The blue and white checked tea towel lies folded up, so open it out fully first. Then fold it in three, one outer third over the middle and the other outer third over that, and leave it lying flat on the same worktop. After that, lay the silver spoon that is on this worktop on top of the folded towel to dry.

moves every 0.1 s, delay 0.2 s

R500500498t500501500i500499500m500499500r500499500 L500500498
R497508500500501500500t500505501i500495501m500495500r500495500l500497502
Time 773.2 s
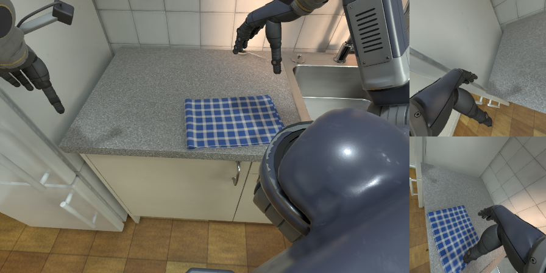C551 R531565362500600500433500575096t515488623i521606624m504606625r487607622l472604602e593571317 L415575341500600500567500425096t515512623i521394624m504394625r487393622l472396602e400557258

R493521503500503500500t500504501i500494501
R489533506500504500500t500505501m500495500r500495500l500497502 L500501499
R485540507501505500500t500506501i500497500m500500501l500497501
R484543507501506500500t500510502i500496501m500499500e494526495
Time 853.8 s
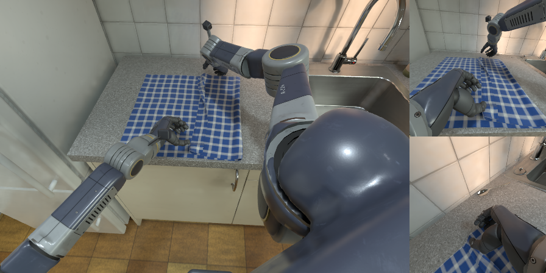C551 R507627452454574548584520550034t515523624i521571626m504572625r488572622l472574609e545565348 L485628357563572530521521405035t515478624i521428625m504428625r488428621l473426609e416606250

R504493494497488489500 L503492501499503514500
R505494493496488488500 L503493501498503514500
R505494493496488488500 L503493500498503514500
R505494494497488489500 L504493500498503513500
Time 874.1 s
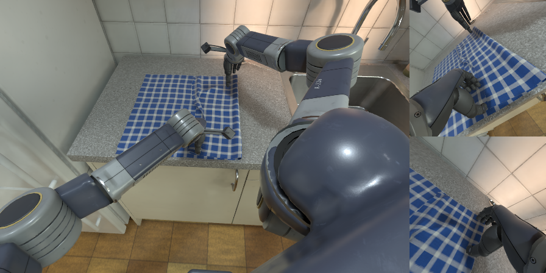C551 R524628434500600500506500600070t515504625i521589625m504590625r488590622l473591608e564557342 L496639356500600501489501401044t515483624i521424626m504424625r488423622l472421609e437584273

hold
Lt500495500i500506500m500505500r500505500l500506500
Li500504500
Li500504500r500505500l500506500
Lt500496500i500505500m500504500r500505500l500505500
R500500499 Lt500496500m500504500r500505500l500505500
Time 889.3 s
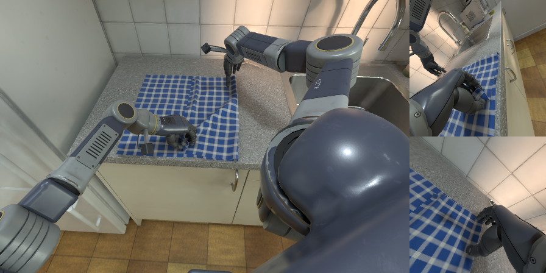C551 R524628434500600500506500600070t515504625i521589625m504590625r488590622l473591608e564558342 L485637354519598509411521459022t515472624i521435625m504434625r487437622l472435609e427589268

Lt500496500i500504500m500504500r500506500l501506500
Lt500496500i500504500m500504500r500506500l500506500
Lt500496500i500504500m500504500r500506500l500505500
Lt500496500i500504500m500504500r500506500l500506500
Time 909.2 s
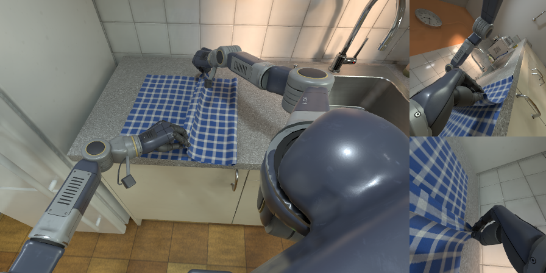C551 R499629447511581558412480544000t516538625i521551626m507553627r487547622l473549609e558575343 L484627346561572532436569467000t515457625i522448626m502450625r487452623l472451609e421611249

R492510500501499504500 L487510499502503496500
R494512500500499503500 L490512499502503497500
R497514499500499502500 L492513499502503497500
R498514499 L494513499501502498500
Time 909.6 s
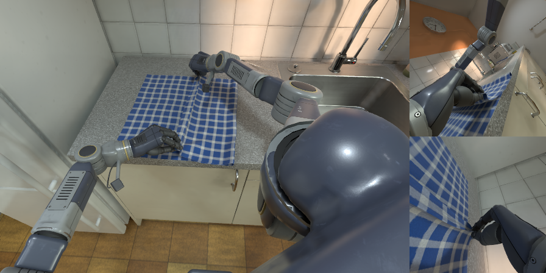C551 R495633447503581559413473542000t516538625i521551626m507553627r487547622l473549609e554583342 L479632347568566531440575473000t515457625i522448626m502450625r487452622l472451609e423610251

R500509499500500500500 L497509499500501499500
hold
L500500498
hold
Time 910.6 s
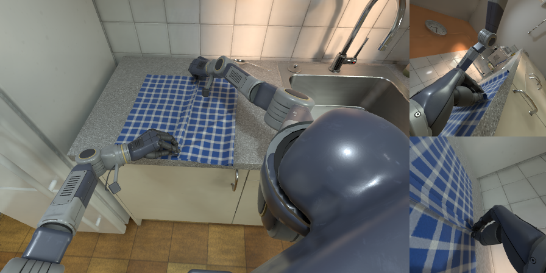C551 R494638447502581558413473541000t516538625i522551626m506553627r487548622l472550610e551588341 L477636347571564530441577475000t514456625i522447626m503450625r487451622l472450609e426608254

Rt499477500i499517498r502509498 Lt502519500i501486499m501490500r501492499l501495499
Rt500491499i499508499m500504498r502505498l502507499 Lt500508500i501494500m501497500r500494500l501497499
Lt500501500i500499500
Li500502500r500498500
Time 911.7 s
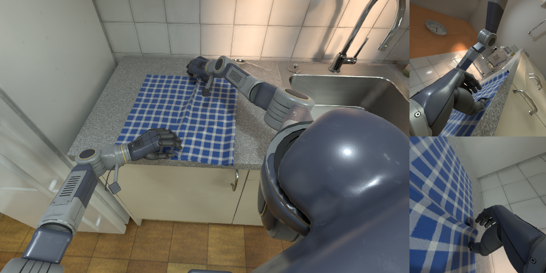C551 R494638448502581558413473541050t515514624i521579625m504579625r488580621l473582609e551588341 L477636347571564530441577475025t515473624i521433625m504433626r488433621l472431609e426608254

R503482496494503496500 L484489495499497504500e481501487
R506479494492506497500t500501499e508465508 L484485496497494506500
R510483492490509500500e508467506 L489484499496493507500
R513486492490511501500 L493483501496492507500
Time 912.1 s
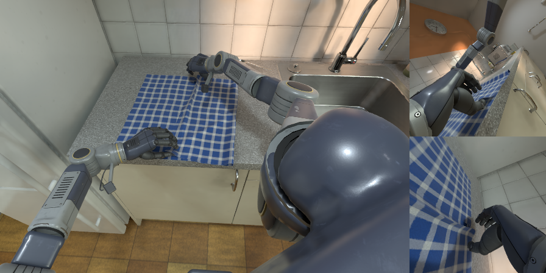C551 R494634447505584554413477544051t515513625i521579625m504579625r488580621l473582609e552582343 L473633346568567531439575473025t515473624i521434625m504433626r488433621l472431609e421609251

R514488492489512502500 L495482502496492508500
R514488492489512502500 L495482502495492508500
R513488492491510501500 L495483502496493507500
R507493494495506501500 L497490501498496504500
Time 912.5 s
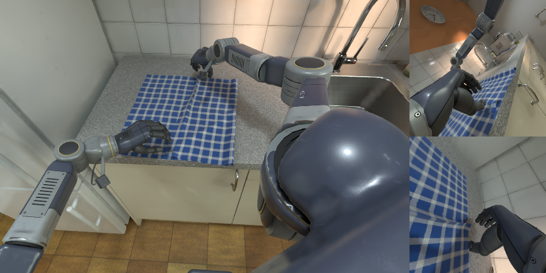C551 R500627443512591539421485560050t515515624i521579625m504579625r488580621l473582609e556569345 L469626347556576534435565461025t515473624i521434625m504433626r488433621l472431609e414608246

R503498497
R500500499499500500500
L500501499500500500500
L500500498
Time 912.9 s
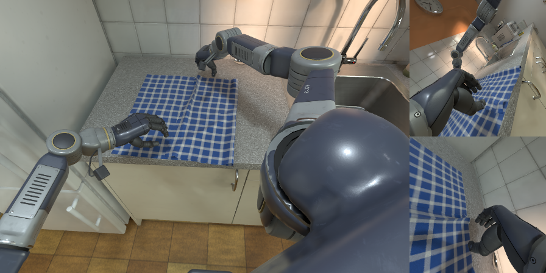C551 R504625441514594530428489568050t515514624i521579625m504579625r488580621l473582609e557564345 L467622348549581534434559454025t515473624i521434625m504433626r488433621l472431609e411605246

hold
R502500499t500504500i500496500m500496500r500496500l500497500 L503501498500500501500t500505500i500495500m500495499r500495500l500495500
R508502498501498499500t500505500i500495500r500495500l500496500 L515503499501501505500t500508500i500492500m500492499r500492500l501492500
R516504497501495499500m500495500l500496500 L529504499502503509500m500493500
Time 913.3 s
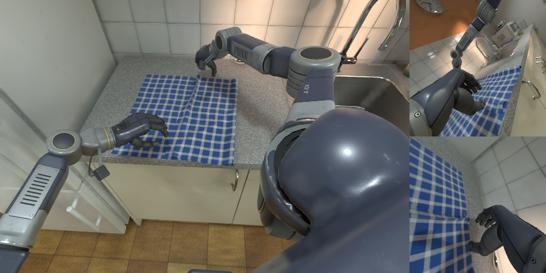C551 R504624441514595529428490568050t515514624i521579625m504579625r488580621l473582609e557564345 L467622348548581534433559454025t515473624i521434625m504433626r488433621l472431609e411605246

R522505497500494499500t500504500i500495500m500496500r500495500l500496500 L540505499502504513500e503487516
R526506497500493498500i500496500m500496500r500495500l500496500 L545506499502504515500l500499500
R526506497500492498500t500503500m500497500l500496500 L547506498502505516500
R526506496501493498500t500501500m499500500 L547506498503505516500
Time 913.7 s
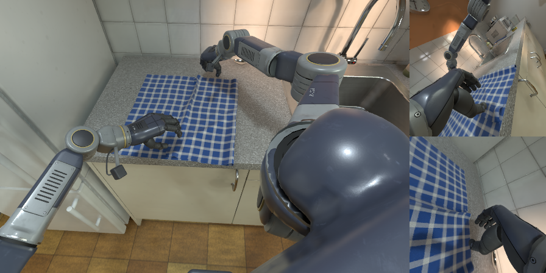C551 R510626441514594531424490564040t515519624i521574625m504574625r488575621l473577609e561567343 L478623348539586534425551458040t515480624i521426625m504426625r488426622l473424609e412602250

R526505496501493498500t500508499i500495499m500498500 L547506498503504515500
R526505496500492498500t500501500i500499500m500499500 L547507498503504515500e523476528
R525507497500493498500t500508499i500496500m500497500 L545508498503505515500e528476527
R522508497500494498500t499498501i500502501m500500501 L541508498502504514500e532479524
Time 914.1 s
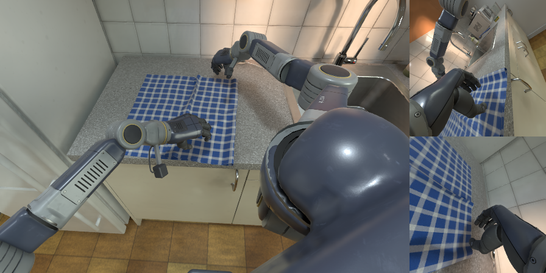C551 R520628440513593533418492556035t516522624i521571625m504572625r488571621l472574609e566572340 L495626348522591534413535464040t515481624i521426625m504426625r488425622l473423609e418594261

R516508497501494499500 L531509498502504511500e527486516
R511508498501495499500m500501500 L520511498503504507500
R507509498501497499500 L512512499502503505500
R504509498501498500500t500499500 L509511499502503503500
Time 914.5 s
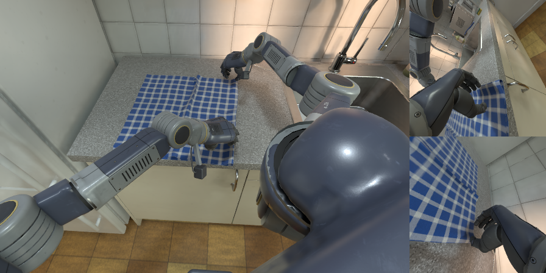C551 R530632439512593535411494546030t515525624i521569626m504571626r488571621l472574609e568576338 L514630347503593537405514472040t515481624i521426625m504426625r488425622l473423609e430585271

R504509499501498500500 L507510499502503503500
R503509499500498500500 L506511499502502503500
R502509499500498500500 L506511499502502503500
R502508498501498500500 L506511498501503503500
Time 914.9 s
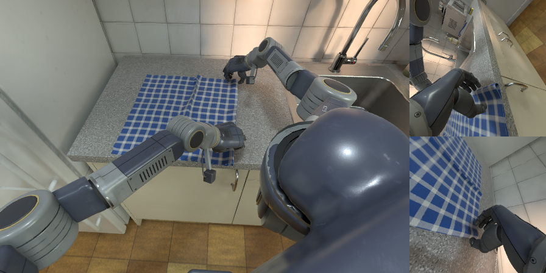C551 R533636439511593536409494542032t515523624i521570626m504571625r488571621l472574609e567579337 L519635348499592539403509477040t515481624i521426625m504426625r488425622l473423609e436585273

R501505498
L502502499
L500500499
hold
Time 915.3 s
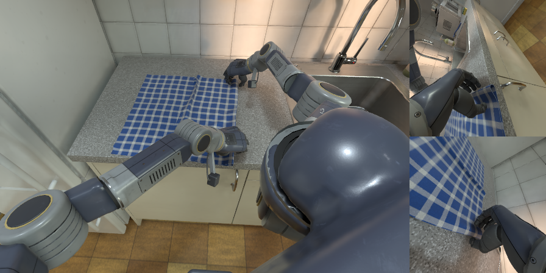C551 R534639439510592537408494540032t515523624i521570626m504571625r488571621l472574609e566581337 L521639348497591541402506480040t515481624i521426625m504426625r488425622l473423609e439586273

Rt500504500i500495500m500496500r500496500l500496500 Lt500496500i500503500m500504500r500504500l500503500
Rt500505500i500494500m500495500 L500501499t500495500i500504500m500505500r500505500l500504500
R501500499t500505500i500493500m500495500r500496500l500495500 L500502499m500505500r500505500
Rt500505500i500493500m500495500r500496500l500495500 Lt500496500i500504500m500505500r500505500l500504500
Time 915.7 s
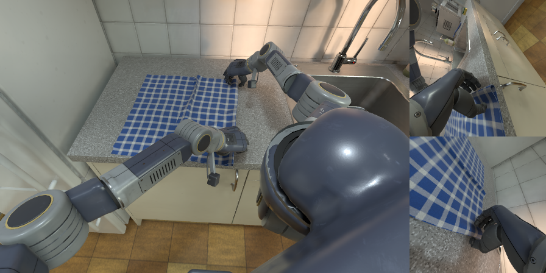C551 R534639439510592537408494540031t515524624i521569626m504570625r488570621l472573609e566581337 L521639348497591541402506480039t515480624i521426625m504426625r488426622l473424610e439586273

R501500498t500504500i500493500m500495500r500496500l500495500 L501500499t500497500i500504500m500505500r500505500l500504500
Rt500504500i500493499m500495500r500496500l500495500 L502500499t500497500m500505500r500505500l500504500
R502500498t500504500i500493499m500495500r500496500l500494500 L502500499501500500500t500497500i500504500m500505500r500505500l500505500
R502500498t500504500i500494500m500495500r500496500l500494500 L502500499t500497500i500504500m500505500r500505500l500505500
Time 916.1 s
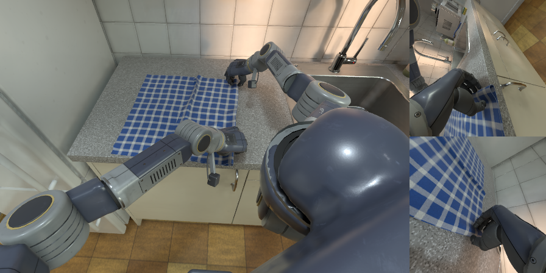C551 R534639439510592537408494540019t515529624i521562626m504564625r488565621l472567609e566581337 L521639348497591541402506480029t515475624i521431625m504432625r488432622l473428610e439586273

R502500498t500505500i500495500m500495500r500496500l500494500 L502500499t500496500m500505500r500505500l500505500
R501500497t500505500i500494500m500495500r500496500l500494500 L502500499t500496500i500504500m500505500r500505500l500506500
R502500497t500505500i500493499m500495500r500496500l500494500 L502500499t500496500i500504500m500505500r500505500l500506500
R502501498t500506500m500495500r500495500l501494500 L502501499t500496500i500504500m500505500r500505500l500506500
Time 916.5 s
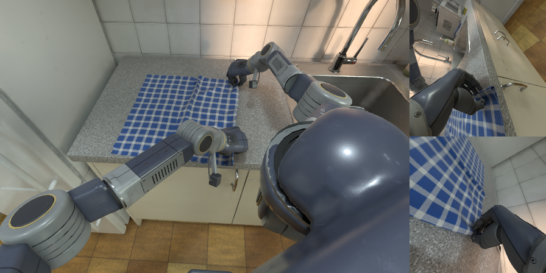C551 R535639439510592537408494540006t515534625i521554626m504557625r488560621l472559609e566581337 L522639348497591541402506480019t515472624i521436625m504439625r488439622l472435610e440586273

R502501498t500507499i500494498m500495500r500495500l501494500 L502501499t500496500i500504500m500505500r500505500l500506500
Rt501504499i500497499m500494500r500495500 Lt499496500i500504500m500506500r500505500l500506500
R502502498t501506499m500499500r500493500 L501500499t499496500i500504500m500506499r500505500l500506500
Rt502519494i499490496m500497498 L502500500t500496500i500504500m500506499r500505500l500506500
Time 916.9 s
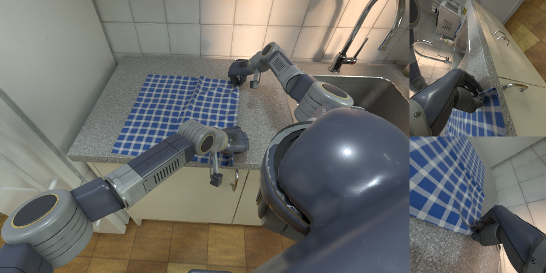C551 R536639438510592537408494540000t514536626i521551626m504551626r488554622l472552610e567581337 L523639348497591541402506480009t516467624i521440625m504445626r488445622l472442610e441586274

Rt504531487i498483493m501495496 Lt500495500i500504500m500505499r500505500l500505499
Rt505539480i497478489m501492495r500498500 L501500499t500495500i500504500
R500501499 Lt500494500i500505500
R502498498e503495501 L502497498t500493500i500505500
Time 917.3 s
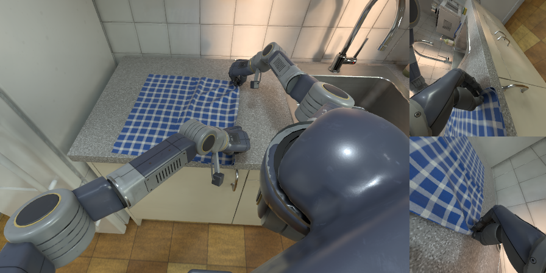C551 R536639438510592537408494540000t514538625i521550626m504547624r488548622l473550610e567581337 L524639349497591541402506480000t515463625i521445625m504451626r488451622l472450610e442586274

R505495498 L504493498t500492499i500505499
R508493498 L507492498t501490497m501504498
R507492498 L508493498t502477490i498512495m501508496
R505495499 L505496498t504465482i498519491m501512494
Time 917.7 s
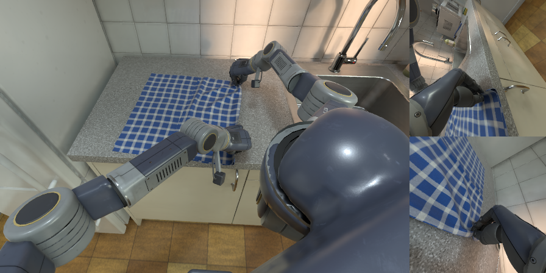C551 R537638438510592537408494540000t514543624i522551626m505547624r488547622l473549610e568579336 L525637349497591541402506480000t515461626i522448626m504450626r488453622l472451609e442585274

Lt505461479i498521490m501513493
hold
hold
hold
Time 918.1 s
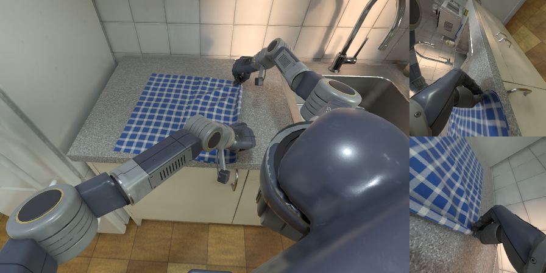C551 R539636438510592537408494540000t514544624i522551626m505547624r488547622l473549610e569579336 L527635348497591541402506480000t514460625i520448626m505451626r488453622l472451609e443584275

hold
R506500503501503501500 L510501501503499501500e509495503
R512501507501507501500 L520502504505499502500e519493504
R515502509501509501500 L525503505506499503500
R516502508502510500500 L526503505507498503500
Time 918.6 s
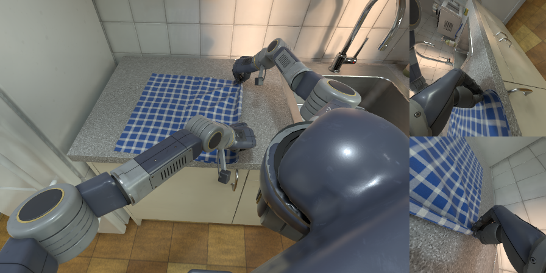C551 R540636439510592537409493541000t514544624i522551626m505547624r488547622l473549610e569579336 L528636349496590543402506479000t514460625i520448626m505451626r488453622l472451609e445583275

R516501506502510501500 L526502503509498503500
R517501504502509502500 L526502500510498502500
R518501502502509502500 L526503498509498502500
R517501500502509502500 L525504497509498501500t505462480
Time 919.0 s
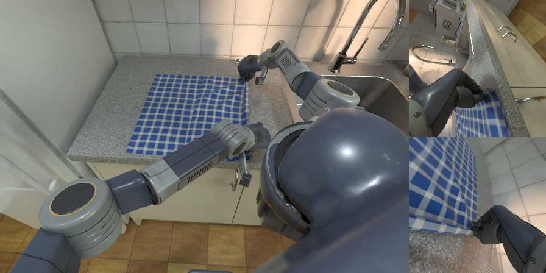C551 R547636443514592537416491554000t514544624i522551626m505547624r488547622l473549610e569579336 L539636352491585552403503478000t514460625i520448626m505451626r488453622l472451609e456581276

R515501499501507503500 L522503497509498501500
R513501498501506503500 L519503497508498501500
R512501499501506502500 L517502497507498501500
R510501499501505501500 L515502497506498501500
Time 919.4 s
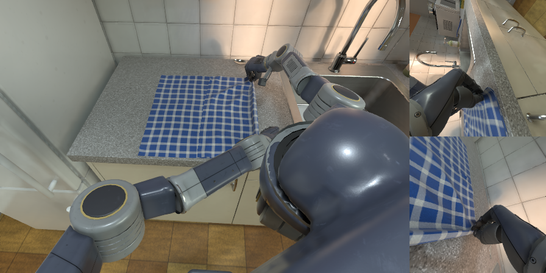C551 R553637444516591537423487563000t514544624i522551626m505547624r488547622l473549610e571580334 L549637352488578561403504475000t514460625i520448626m505451626r488453622l472451609e466581275

R506501499501503501500 L509501497
L503501498
hold
hold
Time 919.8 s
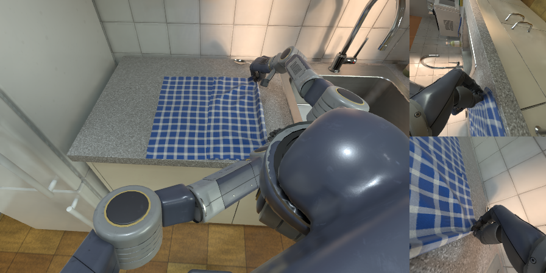C551 R558638444516591537429484569000t514544623i522552626m505547624r488547622l473549610e573581333 L556638352485572568404505473000t515460625i520448626m505451626r488453622l472451609e473582273

hold
hold
Rt505528485i497480491m500496497r500502500l499501500 Lt505466483i499518492m500509495r500498500l500498501
Rt502510494i498494496m499506500r499507500l498507501 Lt502484493i500505497m499498498r500492500l499492501
Rt501490500i499510500m499518503r499518500l498516501 Lt501506498i500490499m500487499r499482500l499482501
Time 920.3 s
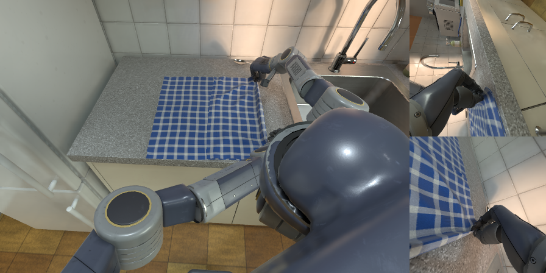C551 R559638444516591537429484569000t514544623i522552626m505547624r488547622l473550610e573581333 L556638352485572568404505473000t515460625i520448626m505451626r488453622l472451609e473582273

Rt502482501i500515500m500514501r500522502l500520500 Lt500514499i500485499m501483499r500485500l500483500
R500500498t503479502i500517500m500508500r501514500l501514499 Lt500517500i500485499m501484499r501492499l501490500
Rt501487501i500510499m500507499l501505499 Lt500512501i500491500m500491500r500494500l501494499
Rt500496500i500502499m500505500r500500499l501501499 Lt500504500m500497500
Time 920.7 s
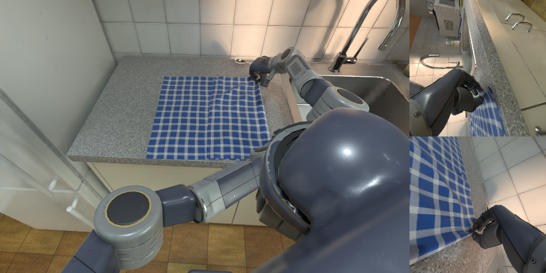C551 R559638444516591537429484569014t515533624i521562626m504562625r487566623l471567610e573581333 L556638352485572568404505473014t515467624i521438625m504438625r487437622l471434610e473582273

Li500500501m500500501
Lt500499500r500498500
Li500501500
hold
hold
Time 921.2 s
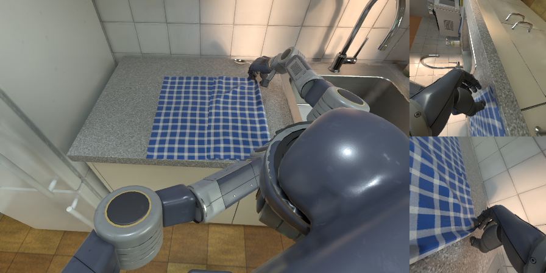C551 R559638444516591537429484569026t515526624i521567625m504567625r487568622l472569609e573581332 L556638352485572568404505473027t515474624i521432626m504432626r487432622l472430609e473582273

R500492498 L499493498502500500500
R500478497500500499500e510485498 L497481496503499499500e490491505
R489472497501499498500e511480499 L485475496501499499500e476488509
R471477497502496496500 L468478495497501498500e458489511
R457486497502494495500 L454485496493502498500
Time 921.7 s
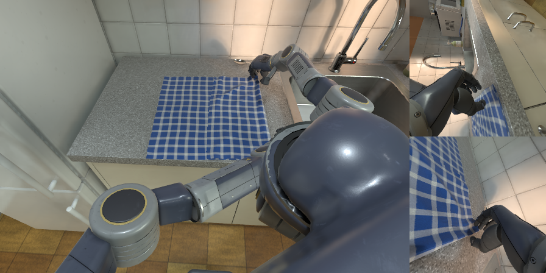C551 R559634443516591537429485569026t515526624i521567625m504567625r487568622l472569609e575579332 L555634351485571569404506473026t515474624i521433625m504432626r487432621l472430609e471581274

R451490499503493495500 L448488498492503498500
R449495499503493496500 L448493498493503499500
R448499499504493496500e485492512 L449498499494503499500
R448501499504493497500e482493513 L450501500495503499500
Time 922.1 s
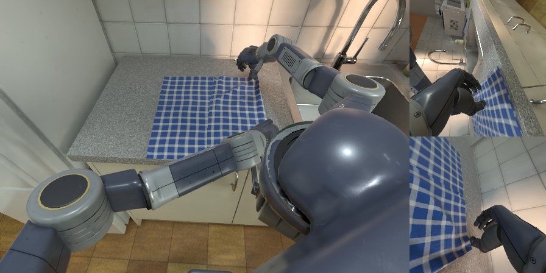C551 R543626443519589542423487562026t515526624i521567625m504567625r487568622l472569609e576572334 L538626350489576564404507475026t515474624i521433625m504432626r487432621l472430609e450576277

R448502499504493497500 L450501500495502499500
R448502499504493497500 L450501500495502500500
R448502499504493497500 L451501500495503500500e466497487
R449501499505493498500 L451501500495502500500
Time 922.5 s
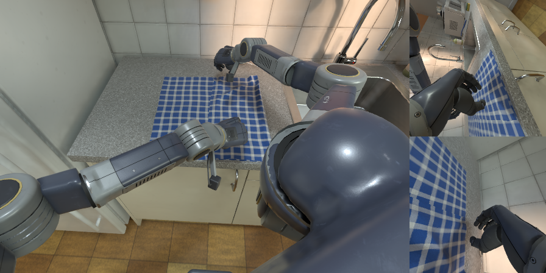C551 R520626444519585549416489553026t515526624i521567625m504567625r487568622l472569609e568570339 L516626350492581558403507478026t515474624i521433625m504432626r487432621l472430609e430575274

R449501499505493497500e471498512 L451501500495502499500
R449502499504494497500e467497512 L451501500495503499500
R448501499504493497500e464500511 L450501500495503500500
R449502499504493497500 L452502500495502500500
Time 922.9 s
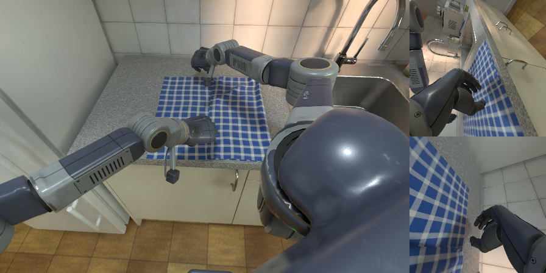C551 R497627444517581556410489543026t515526624i521567625m504567625r487568622l472569609e556569344 L495626350495585552402506481026t515474624i521433625m504432626r487432621l472430609e416576267

R451504500504493497500 L453504500495502500500
R458508500504494499500 L459507500495502499500
R467512500503496500500 L467511501497503498500
R475514501502497501500 L474515501498503498500
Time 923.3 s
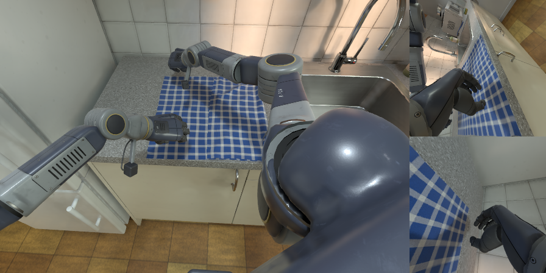C551 R477627445515578561407491534026t515526624i521567625m504567625r487568622l472569609e540570348 L476627350497588547401505484026t515474624i521433625m504432626r487432621l472430609e408580260

R479515502502496502500 L478516500498502499500e500506497
R485512501 L484513500498501499500
R494506499
L499501499
